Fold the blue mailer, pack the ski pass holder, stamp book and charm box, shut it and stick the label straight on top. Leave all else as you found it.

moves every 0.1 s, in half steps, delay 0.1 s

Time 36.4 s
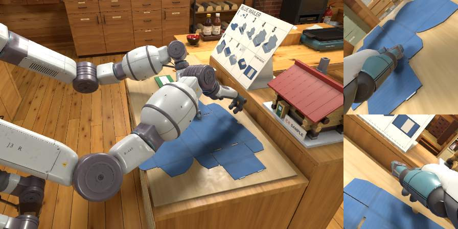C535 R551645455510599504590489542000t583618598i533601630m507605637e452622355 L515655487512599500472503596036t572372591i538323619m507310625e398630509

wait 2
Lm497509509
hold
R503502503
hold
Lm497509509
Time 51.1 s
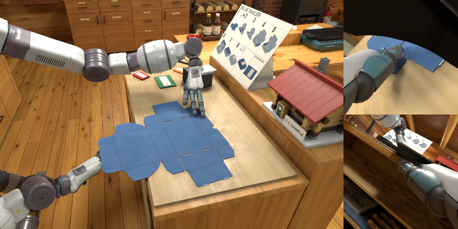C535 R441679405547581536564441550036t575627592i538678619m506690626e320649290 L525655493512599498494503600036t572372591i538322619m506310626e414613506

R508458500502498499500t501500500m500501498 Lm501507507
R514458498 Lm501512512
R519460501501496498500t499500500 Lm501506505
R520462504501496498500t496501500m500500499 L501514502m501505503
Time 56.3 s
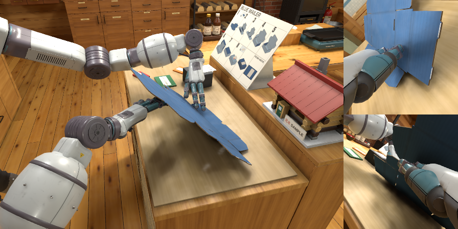C535 R476634412532587536558452565035t572628592i538678619m505688627e397636277 L526646495511599501490500600033t572372591i538323619m510315631e414611508

R470540490503504497500m501502498 L475460506500486500500m498497496
R468542491503504497500 L470462505500486500500
R467546493503504497500 L472472504500490500500
R469546495503506497500m500502497 L479480500499494502500
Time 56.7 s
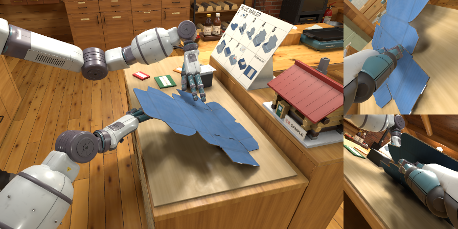C535 R470641410535585538558448563034t572628592i538678619m506688629e385639275 L521637496511599503480500598035t572372591i538323619m507311626e409615512

R474546495501506498500m500499500 L487490500499496502500
R475548495501506498500
R476548497499506498500m500505494
R476548497500506500500
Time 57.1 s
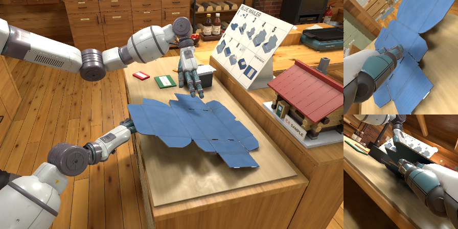C535 R464651409538584538559446559032t572628592i538678619m506683634e371644276 L518634496511599503477500597035t572372591i538323619m507311626e407616514

R478546496500506500500
R479544494498506501500
R485538492m500499500
R490530495499502502500
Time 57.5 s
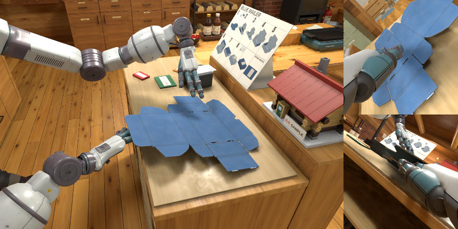C535 R459661408540584536562446557034t572628592i538678619m506687630e359648279 L518634496510599503477500597035t572372591i538323619m507311626e407616514

R497518497
R500508500m500506492
hold
hold
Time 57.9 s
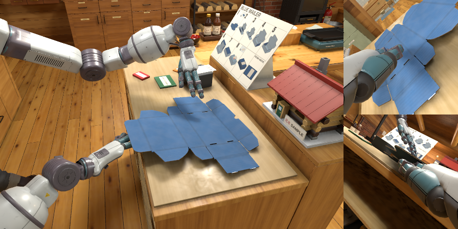C535 R458665407539585536563447557032t572628592i538678619m506682634e356648279 L518634496510599503477500597035t572372591i538323619m507311626e407616514

hold
hold
R500498500m500499500
R499496498m500504495
Rm500505494
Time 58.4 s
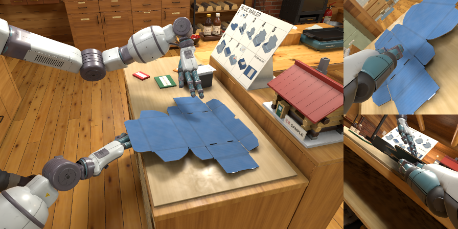C535 R458665407539585536563447557033t572628592i538678619m506685632e356648280 L518634496510599503477500597035t572372591i538323619m507311626e407616514

hold
hold
Rm500499500 L506510500500498500500
Rm500499500 L513522500500496500500
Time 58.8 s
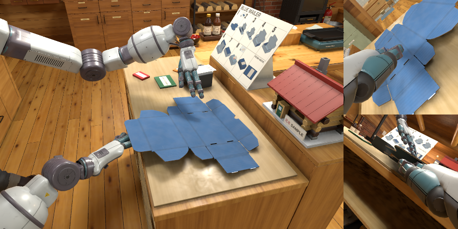C535 R458664407539585536563447557034t572628592i538678619m506687630e356648279 L518634496510599503477500597035t572372591i538323619m507311626e407616513

L520536498500494500500
Rm500507492 L524542497500494500500
L524546495502492499500
L524544495501492498500
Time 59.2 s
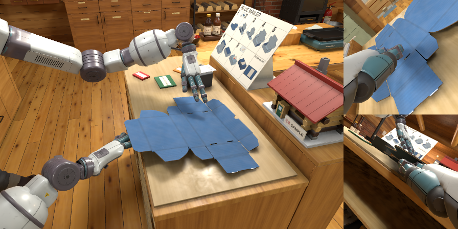C535 R458664407539585536563447557033t572628592i538678619m506685632e356648279 L522642496510599503473500596035t572372591i538323619m506311626e408617511

Rm500500499 L518536497499494498500
Rm500500499 L515526500499496498500
Rm500500499 L509520502
Rm500505493 L504518499
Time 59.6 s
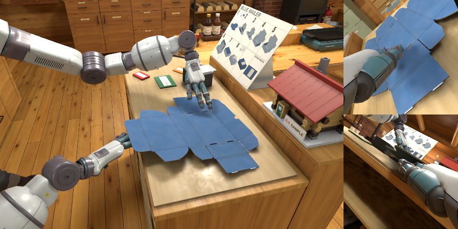C535 R458664407539585536563447557033t572628592i538678619m506684632e356648279 L526648495510599503469500595035t572372591i538323619m506311626e409618509

L502516499
L501518498
L502518499
L502518499
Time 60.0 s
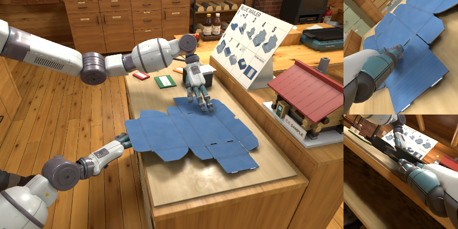C535 R458664407539585536563447557033t572628592i538678619m506686631e356648279 L526653495511599503469500595035t572372591i538323619m506311626e409619508

Rm500499500 L502518499
Rm500504495 L500520500m500500501
hold
Ri499500500
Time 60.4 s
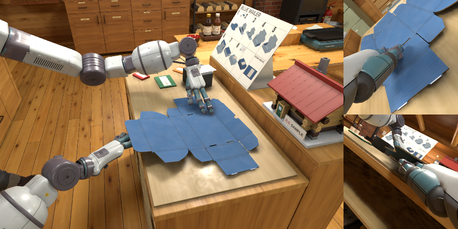C535 R458664407539585536563447557032t572628592i538678619m506683634e356648279 L527655495511599502469501595036t572372591i538322618m506309624e408619508

Li500502502m500502502
Rm500499500 Li500502503m500503503
Li500503503
R505496496m500499500e508496493
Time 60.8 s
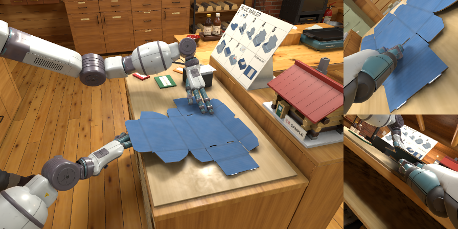C535 R458664407539585536563447557032t572628592i537677620m506684633e356648279 L527655495512599501469503595037t572372591i538321618m506309624e408620508

R508488491498500501500m500507492e519490488 Lm500503503
R512478492497500503500e531490486 Li500502503m500503504
R516472497497500503500e541490492 Li500503504m501503504
R520470502497500505500e547492496
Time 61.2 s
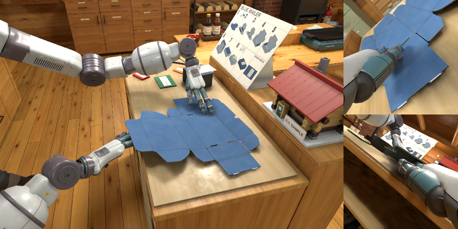C535 R460661406538586534564449558033t572628592i537677620m506686630e362646277 L527655495512599501469503595036t572372591i538322618m506309625e408620508

R521470506497498505500m500503496e548494500
R521470508497498503500e549494502 Li500504504m501503504
R523472508497498503500m500504495e551492502
R527474507495498506500e554492505 Li500504505m501503503
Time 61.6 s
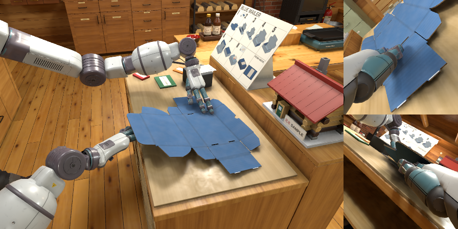C535 R463656407536587533564451559033t572628592i537677619m507685632e369645277 L527655495512599501469503595036t572372591i537322618m506310625e408620508

R531478507495498506500m499505493e557494508 L500512500507500504500m501504504
R534478509495498506500m499505492e557492510 Li501505506m501504503
R534480509495498506500m499506492e557492510 Lm502503502
R534484509495498506500m500506491e556492512 L499514502
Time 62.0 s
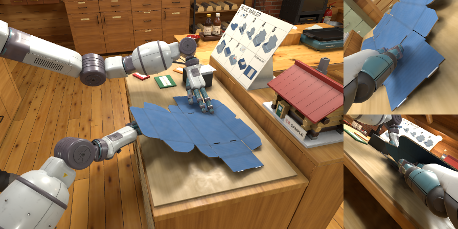C535 R469651408532590530565456562033t572628592i537677619m506686631e381644278 L527655495512599500468503595036t572372591i537321618m506311626e409619508

R534490511493498506500m500506490e553492516 Li501506507m502503503
R536490510493500506500m500507488e552492520 Lm502504504
R536490510494500508500m500507488 Li502508509m502504505
R539496511492500509500m500506489
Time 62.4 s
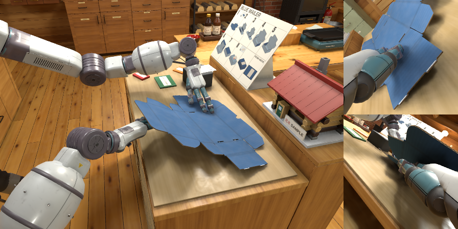C535 R476648410528592526566461564035t572628592i537677619m506689626e392642282 L527654495512599500468504595036t572372591i536320616m506312626e409619507

R541496513492500509500 Li503509509
R540496515491500511500m500503495 Lt501500500i504509510m502502503
R538494516489502512500m499503497 Li504510511m502501502
R538490516488504514500m499503499 Lt499500501m502500501
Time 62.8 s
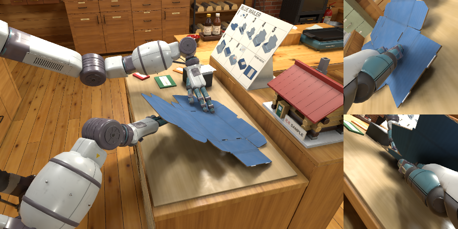C535 R483648412522595521569470566036t572628592i537677619m507692619e403641287 L527654494512599499467505594035t572372591i536320616m506313628e409619507

R538486516486504515500m499502500 Lt500500501i505512512m502500500
R534480515486504515500m499501500 Li505512513m503500500
R531476514486504515500m499501500 Li506513514m503500500
R531480514488504514500m499501499 Li506512513m503499499
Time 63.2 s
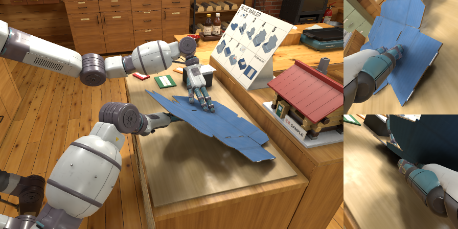C535 R490645414512599511573484567036t572628592i537677619m507692622e416639296 L527654495512599499466505594036t572372591i536320615m506312628e409619507

R536486516489504512500m499502499 Lt500501501i506514514
R538494516493504511500m499502498 Li507515515m502499498
R536500516494502508500 Lm502499498
R529504514495500506500 Li508514515
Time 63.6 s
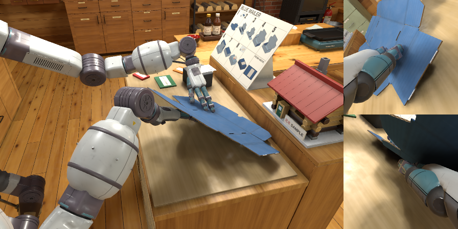C535 R496643416502600502576497565035t572628592i537677619m507689626e428636306 L527653494511599498466506594036t572372591i535320616m507311626e409619507

R522504512495500504500 Lt500500502i509515515m501500500
Rm499504495 Lt499500502i509515516
R507500504500500500500 Lt501501501i509517517
Li510517517m500500501
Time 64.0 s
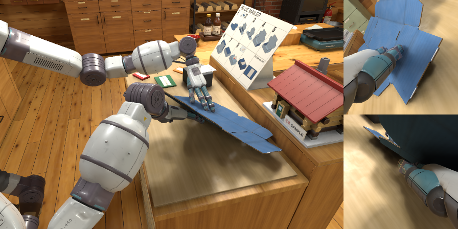C535 R499644418500600500576500565035t572628592i537677619m506689627e430635309 L528653494511599498465506594036t572372592i535320616m508310625e409619507

Lt501501501i510519518m499501501
R503498503 Lt499500501i510519519m499501501
R496500499501500498500m500504494 Li510520519
R486504494503500495500 Lt501500500i511520519m499500500
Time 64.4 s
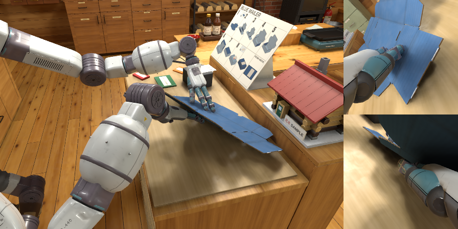C535 R499644418500600500576500565035t572628592i537677619m506689626e429635308 L528653494511599497465506594036t573372593i536321617m507311626e409619507

R476508484506500492500 Lt502501500
R470510476509498489500m500503497 Lt502500499
R465512473509498489500m500504496
R465516475509500489500m500502497 Lt499499499i506519517
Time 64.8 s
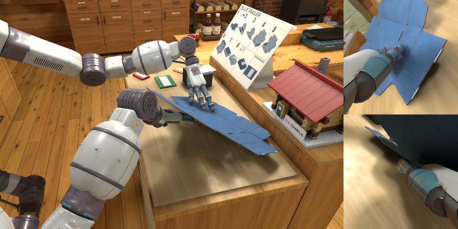C535 R494646414505600504575494566036t572628592i537677619m506691624e421637300 L527654495512599497466507594036t575373592i541323619m506311626e409619507

R465518479509500489500m500502497 Li505518516
R463518482511498488500
R464520484513498488500m500502498 Lt498500500i503517514
R466522485512498486500 Li503516514
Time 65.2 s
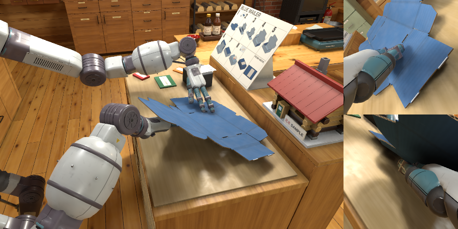C535 R487649410511599509574485566036t572628592i537677619m506690624e413639293 L527654494512599498467506594034t574372592i543325622m506311626e409619507

R470524490514498483500 Lt499500500i502515513
R470526492516498483500
R469528493518498482500 Li501512511
R466526491518498482500
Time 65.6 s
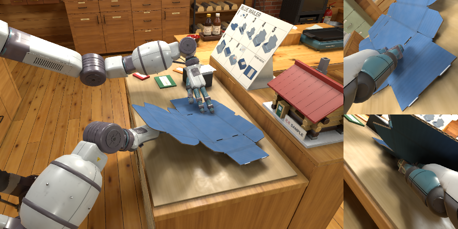C535 R480654408522595521570470564035t572628592i537677619m506690626e394642282 L527654495511599499468505595033t572372592i544327623m506311626e409619507

R464528490516498483500 Li497510509
R464526492514498483500 Li496509508
R469524495511498486500m500502498 Li495508508
R479516498508498491500 Li497508507
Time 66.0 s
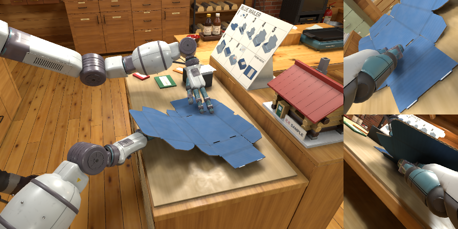C535 R474659407532590530565457562035t572628592i537677619m506690625e381643278 L527655495511599499469504595033t572372592i543328625m506311626e409619507

R489510499 Li497507506
R498506501501500498500m500502497 Li496506506
Li495505505
Li495505505
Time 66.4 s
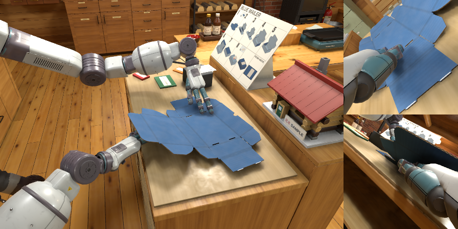C535 R471661406535588533563452561035t572628592i537677619m506690626e375644277 L527655495511599500469504595033t572372592i541328624m506310626e409619507

Rm500502498 Li494503504m501500500
L501510502i494503503
R499500504m501501498 L501502502i494502502
R496500507m501502498 L501492502i496503503m501501501
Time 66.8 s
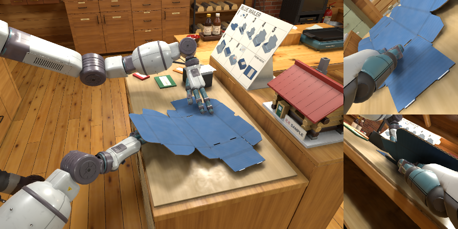C535 R471661407535588533563452561036t572628592i537677619m505690625e375644277 L527655495511599500469503595034t572372592i538325623m506310625e409619508

R493500511500502500500m501501498 L499478502i498502502
R489502514 L497468503i499501501
R488504514 L491466505510498499500i501499499
R489504514498502501500m501500500 L483470507515498500500i503496496
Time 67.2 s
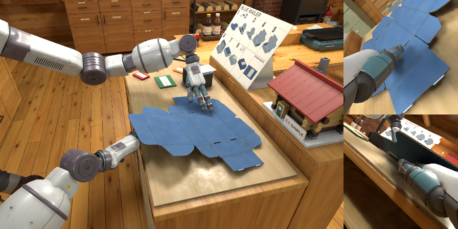C535 R469661409535588533564452560036t572628592i537677619m506691624e373647280 L526650496511599503469500595033t572372592i534327624m507311626e408618509

R490504516m500500501 L474478512515498500500i503496496
R490504516501502502500m500499501e494512516 L469484516510500499500i502497497
R490504516500502500500e494512516 L465492515508500500500
R490504516500502500500m500499501 L463494515508500500500
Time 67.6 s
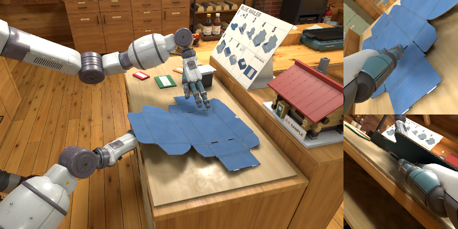C535 R468662412535588532565453560036t572628592i537677619m507690625e372649283 L522646498512599512468492594035t572372592i537323620m507311626e405620512

R490502516498502501500 L470494511506500500500
R490502516498502501500 L480498508504500501500
R491502517 L486504508506500500500
R489504518501502502500 L487510506508502500500
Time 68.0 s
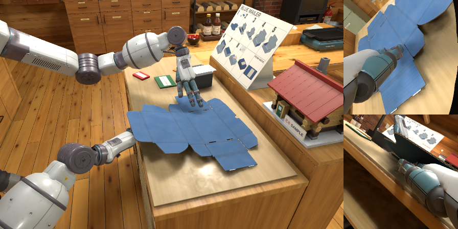C535 R466662415535588531566453559035t572628592i537677619m507689626e371652287 L515644501512598517468488594035t572372592i537323620m507311626e400622516

R490504516499504502500 L489516503508502500500
R490504516 L492518502506502500500
R492504515 L497520503504502501500
R492504515500502500500 L499522502i501499498
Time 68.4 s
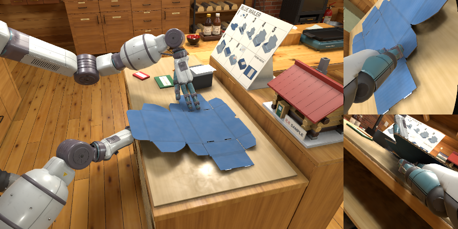C535 R463663418535589530568454558035t572628592i537677619m507689626e369656292 L513647502513597522469483593035t572372592i537323620m507311626e397624517

R493504511 L498524501
R494504508m499501499 L498524501i501500499
L500522500i501501501
Lm501503504
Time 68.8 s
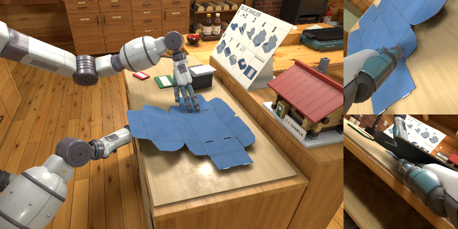C535 R462664421535589529568454557035t572628592i537677619m506689626e367657295 L513650502514597521469484594037t572372592i537321617m505308623e396625517

Lm501504505
Li501502503m502505506
Lm502505506
R500500506500502500500m501501499 Li501503504m502505507
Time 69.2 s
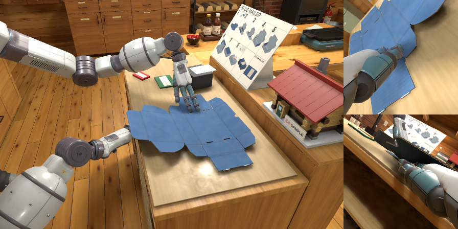C535 R462664421535589529568454557035t572628592i537677619m506689626e367658295 L513651502515597519469486594037t572372592i537321618m505308623e396626517

R498500515 Lm502506507
R497500524500504500500i501500500 Lm502505506
R498502528498504501500m501501498 Lm502506506
R497502532500506500500 Lm503505505
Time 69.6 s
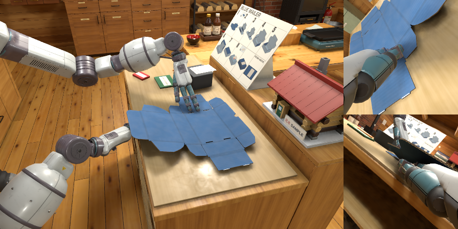C535 R461664425535589528570455556035t572628592i538677619m506689626e365661301 L513650502515597519469487594036t572372592i537322619m505309625e396626517

R495500533m500501498 Li502502503m503505506
R491500534500504500500 Lm503506506
R493500531499504498500m500501499 Li502502501
R495500525499504498500 L500508500m502506507
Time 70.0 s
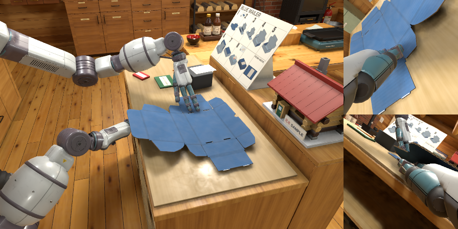C535 R460664431536589528571455553035t572628592i538677619m506689625e363664309 L513650502515597519469487594036t572372592i538322620m506309624e396626517

R497502518 L500502500m502506507
R499500511500502500500 L501492502i501501500
R501500504 L503484503
L509478508507504502500i501499498
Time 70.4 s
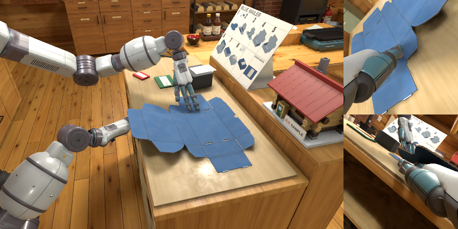C535 R459664434537589527572454552035t572628592i538677619m507690625e361666315 L513648502513597521469484594032t572372592i538327624m507313629e397624517

L516476510505508503500m501502502
L519482515504510501500i500496495m500500499
Rm500500501 L522488518502508501500m499496496
L521498521502508499500i499496495m498495495
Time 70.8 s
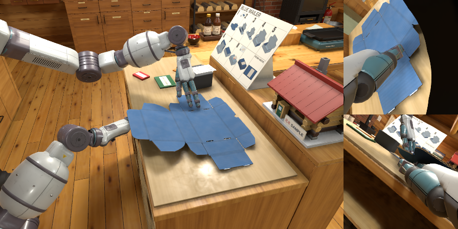C535 R459664434537589527572454552036t572628592i538677619m507690625e361666315 L516645505514597522474482595031t572372592i538327625m508315630e400620518

L520506519500508500500i500496495
Rm499500500 L515516516500508500500i500496495
L512522511500506500500
L506528507502504499500
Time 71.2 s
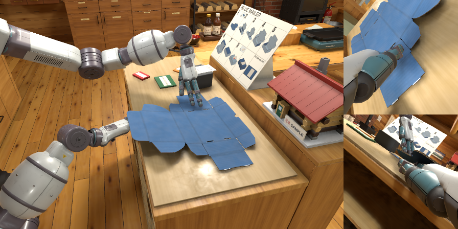C535 R459664434537589527572454552036t572628592i538677619m506690626e361666315 L520646509515597521480482596034t572372592i537326624m506311626e404616517

Rm500499500 L501530502i500497497
L500528500i500497497
Rm500501498 L500530500i500498497
Rm500501498 Li501499498
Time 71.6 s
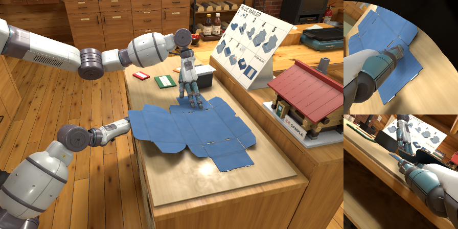C535 R459664434537589527572454552035t572628592i538677619m506688627e361666315 L520650509516597519481485597037t572372592i537322619m505308623e404617517

hold
Rm501501498 Li502500499m502504504
Rm501500500 Li502500498
Rm501499501 Li502501499m503505505
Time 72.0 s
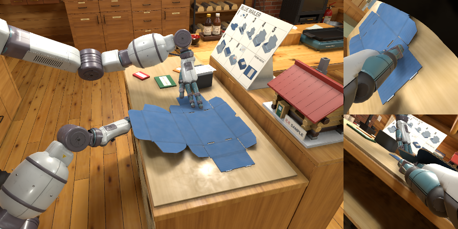C535 R459664434537589527572454552035t572628592i538677619m506689626e361666315 L520651509517597517481487597037t572372592i536322619m505308623e404617517

Li503500497
R502502499 Li503500498
Li503499495m503504506
Li502500497m503505506
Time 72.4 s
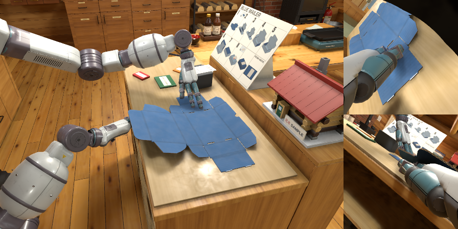C535 R459664434537589527572454552034t572628592i538677619m507688627e361666315 L521651509517597517481487597037t572372592i538321617m506308622e404617516

R502502501
Li500503504m503508509
Rm499500500 Li499501504m503507509
R502496501m499501500
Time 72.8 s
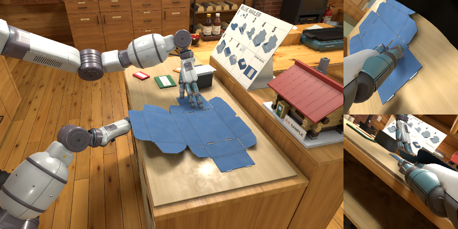C535 R459664434537589527572454552034t572628592i538677619m507688627e361666315 L521651509517597517480486597037t572372592i539322616m506308622e404617516

R504488501499500502500 L500516500i498501503m503508510
R507480502497500503500m500502499 Lm503508509
R511472501497500503500m500503497e537498506 Li498502503m503507508
R513468502497500505500m500503496e542498506 Li498502503
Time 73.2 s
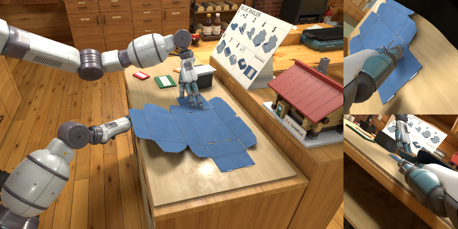C535 R460661434536590526573456552035t572628592i538677619m506688627e363667316 L521651509517597517481487597037t572372592i538322618m506308624e404617516

R515468502497500505500m500503496 Lm503508509
R516466504495500506500 Li499502503m504508509
R516466504495500506500m500503496
R518466505496500507500 Li499502503m504508509
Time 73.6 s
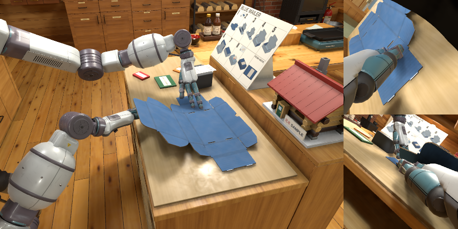C535 R462654434533592523574460554035t572628592i538677619m506689626e372666318 L521651508517597516481487597036t572372592i538322619m505309624e404617516

R521468506496500507500
R523468506494500508500m499503497 Li499501501m504509509
R523472506494500508500 Li499501501
R525474505494500508500 Lm505509509
